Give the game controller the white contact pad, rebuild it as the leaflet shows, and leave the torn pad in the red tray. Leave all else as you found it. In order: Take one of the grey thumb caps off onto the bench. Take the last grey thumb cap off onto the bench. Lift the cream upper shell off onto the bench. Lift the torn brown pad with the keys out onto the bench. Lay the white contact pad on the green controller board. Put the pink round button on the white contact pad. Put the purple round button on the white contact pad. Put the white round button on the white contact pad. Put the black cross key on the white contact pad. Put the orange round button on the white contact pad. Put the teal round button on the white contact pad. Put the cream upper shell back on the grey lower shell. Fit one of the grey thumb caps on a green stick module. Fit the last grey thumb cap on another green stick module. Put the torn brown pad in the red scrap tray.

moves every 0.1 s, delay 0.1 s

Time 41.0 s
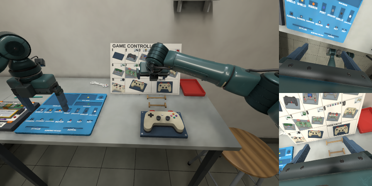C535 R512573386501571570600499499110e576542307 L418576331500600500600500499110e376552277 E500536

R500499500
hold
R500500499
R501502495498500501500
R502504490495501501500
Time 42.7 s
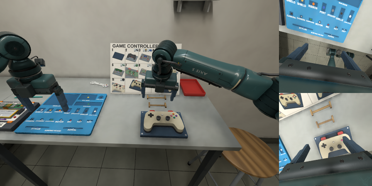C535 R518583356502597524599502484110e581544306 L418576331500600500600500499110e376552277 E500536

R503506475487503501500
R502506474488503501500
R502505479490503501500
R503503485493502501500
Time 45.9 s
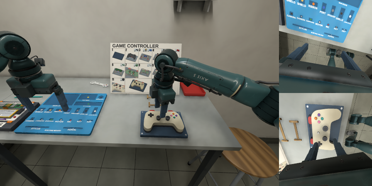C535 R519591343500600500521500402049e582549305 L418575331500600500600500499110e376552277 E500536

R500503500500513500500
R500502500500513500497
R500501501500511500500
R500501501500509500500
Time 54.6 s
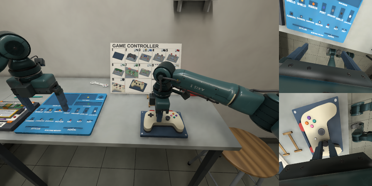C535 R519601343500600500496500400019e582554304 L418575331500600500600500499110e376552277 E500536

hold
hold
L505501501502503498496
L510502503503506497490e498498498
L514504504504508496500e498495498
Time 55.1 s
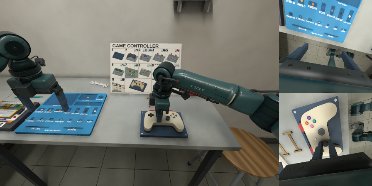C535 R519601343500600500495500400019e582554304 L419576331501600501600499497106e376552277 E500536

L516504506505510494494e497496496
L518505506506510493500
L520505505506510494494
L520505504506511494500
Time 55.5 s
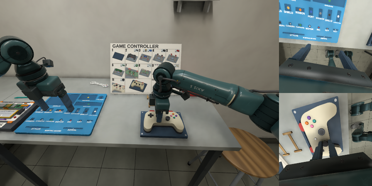C535 R519601343500600500496500400019e582554304 L427578334511599509598491481090e376552276 E500536

L519505504506511494493
L517505505506510494500
L518504505506510493494
L520504505506511493500
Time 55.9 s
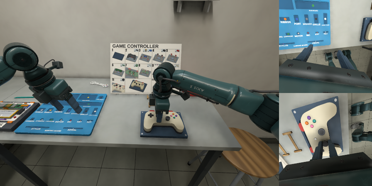C535 R519601343500600500496500400019e582554304 L435580336520597514593485466081e376554276 E500536

L521504504506511494494
L521505503506510494500
L520505503506510494494
L519504504506511494500
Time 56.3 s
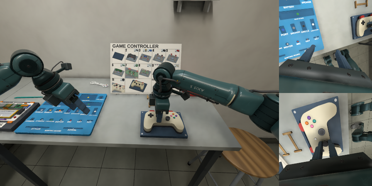C535 R519601343500600500496500400019e582554304 L445582337534592519583480448065e377558276 E500536

L519503504506511493494e501504501
L519503504506510493500
L519503505506510494494
L520504505506511494500
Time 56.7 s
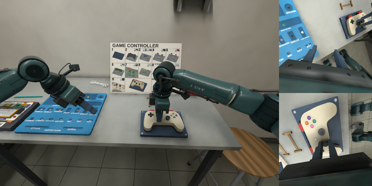C535 R519601343500600500495500400019e582554304 L452583339545587520573478435057e378559277 E500536

L519505504506511494493
L519505504506510494500
L520504505506510493494
L519504504506510493500
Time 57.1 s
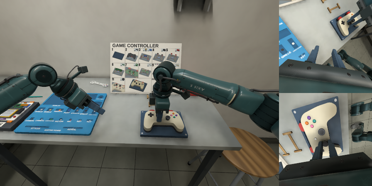C535 R519601343500600500495500400019e582554304 L461585341556581520559478422044e380563278 E500536

L517503502506511494494
L518503502506511494500
L519503503506510494494
L520505503506510494500
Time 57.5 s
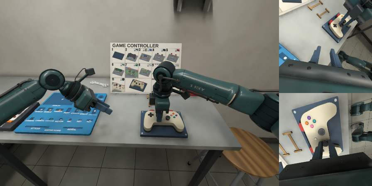C535 R519601343500600500495500400019e582554304 L469586342566573516543481412032e384568280 E500536

L520505502506511494494
L518505502506511494500
L517504502506510494493
L518503502506510493500
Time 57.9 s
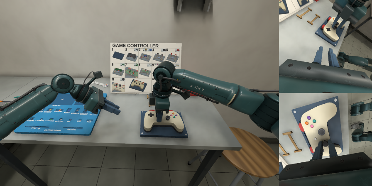C535 R519601343500600500496500400019e582554304 L478588343575565511526486404019e388573283 E500536

L520503502506510493496
L520503502506510494500
L519503502506511494494
L518503502506511494500
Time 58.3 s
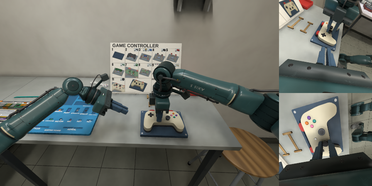C535 R519601343500600500496500400019e582554304 L486590344582557504510493401007e395578286 E500536

L519504502505509495500
L521507501503506497500
L522510498e513504505
L523512497
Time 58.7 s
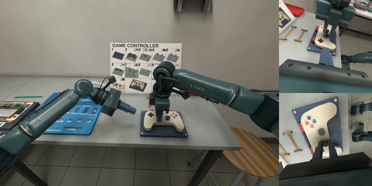C535 R519601343500600500496500400019e582554304 L495592344586550496495500400000e403581289 E500536

L523513497
L520512498
L515508500
L507505500
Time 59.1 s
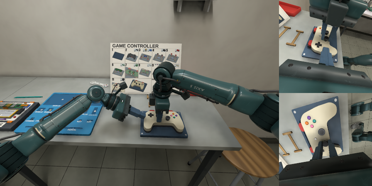C535 R519601343500600500496500400019e582554304 L505598343586550496495500400000e408584290 E500536

L502502500
hold
hold
L504499499
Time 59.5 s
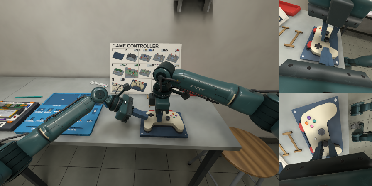C535 R519601343500600500496500400019e582554304 L507599343586550496495500400000e410585291 E500536

L507499499
L510499499
L512499499
L512500499
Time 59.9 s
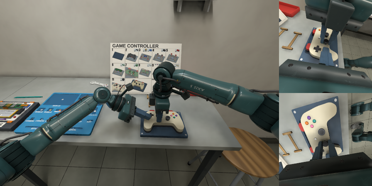C535 R519601343500600500496500400019e582554304 L510598343586550496495500400000e411585292 E500536

L510501499
L506502500
L502503500
L500504500
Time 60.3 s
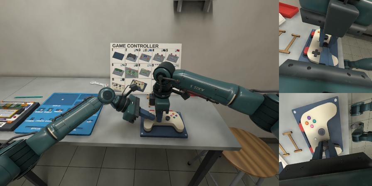C535 R519601343500600500496500400019e582554304 L514599342586550496495500400000e414585293 E500536

L499504500
L500503500
L500504500500500500500
hold
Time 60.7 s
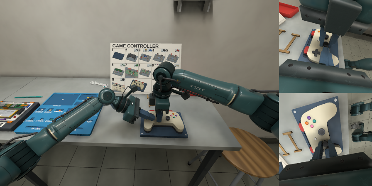C535 R519601343500600500496500400019e582554304 L514600343587550496495501400000e414586292 E500536

hold
L499505499
L499506499
L499507499
L499508499
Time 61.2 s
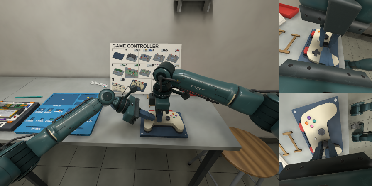C535 R519601344500600500496500400019e582554304 L514600343587549496495501400000e414586292 E500536

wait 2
R500500501
R499499501
R499498501
R499498501
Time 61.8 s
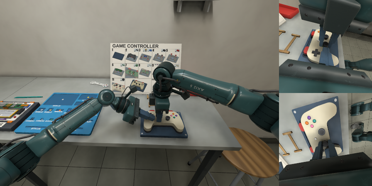C535 R519601344500600500496500400019e582554304 L514600343587548496495501400000e414586292 E500536

R499497501
R499496501
hold
R500500500
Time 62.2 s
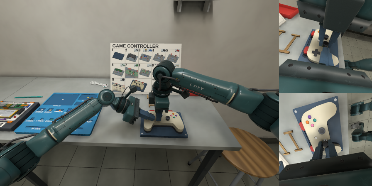C535 R518600344500600500495500400019e582554305 L514600343587548496495501400000e414586292 E500536

hold
hold
R501498501
R501496501
R501495501
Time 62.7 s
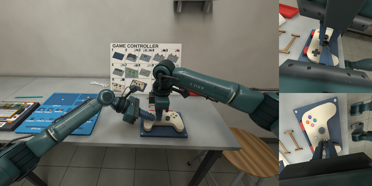C535 R519599344500600500496500400019e582553305 L514600343587548496495501400000e414586292 E500536

R501495501
R500492501
R499490501
R499491500
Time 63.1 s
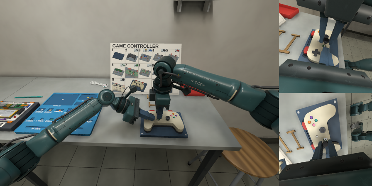C535 R519595344500600500496500400019e582551305 L514600343587548496495501400000e414586292 E500536

R500493500
R501496500
hold
hold
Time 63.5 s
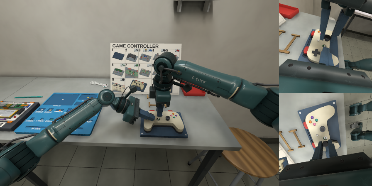C535 R519593344500600500495500400019e582550305 L514600343587548496495501400000e414586292 E500536

hold
R508501498
R516501494
R525500492
R530499491
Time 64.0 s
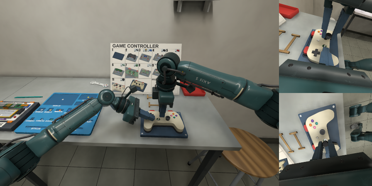C535 R522593342500600500495500400019e585551304 L514600343587548496495501400000e414586292 E500536

R532499490
R532501490
R532502491
R531503491
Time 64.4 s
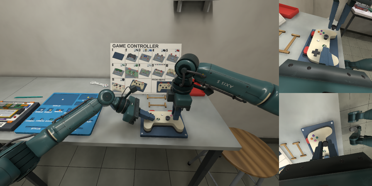C535 R536593338500600500495500400019e598551297 L514600343587548496495501400000e414586292 E500536

R528504491
R526506491
R524509491
R521511491
